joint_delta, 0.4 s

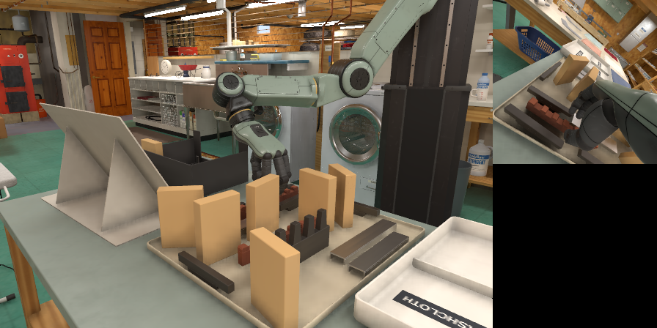R joints 46 32 61 35 -108 -109, 512 -306 66, 0 0 -100, 35 94 0, 34, tips 20 30 148, 31 82 150, 8 83 150, -14 48 80. Torso joints 782. Base. Camera 1277 37 370, -85 -45 -28, -46 89 -2

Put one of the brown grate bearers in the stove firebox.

R501499473495524483486t500507500i500492500m500491500r500500500 B500500500
